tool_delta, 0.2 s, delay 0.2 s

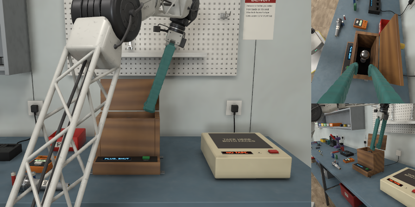R -22 219 1152, -32 95 3, 0 -3 100, 43. Camera 471, 0 18 98, 100 0 0

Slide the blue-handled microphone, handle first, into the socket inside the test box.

R500475424486501495527
